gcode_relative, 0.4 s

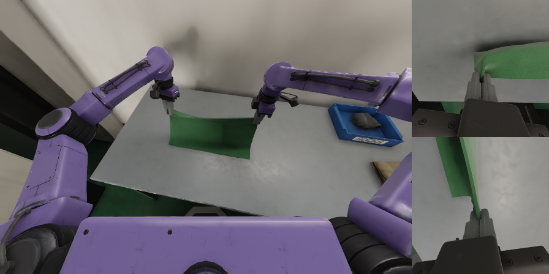R 502 -221 991, -1 0 -100, 99 -14 -1, 5. L 560 166 989, -16 5 -99, -38 -92 2, 5. Base. Head 0 57. Camera 120 0 1453, 54 0 -84, 0 -100 0

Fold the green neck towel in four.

T1 G91 G1 X42.6 Y-6.5 Z-25.3 A0.0 B0.0 C0.0 S0.3
T2 G91 G1 X41.0 Y-5.4 Z-24.8 A-1.3 B-3.1 C-2.0 S6.7
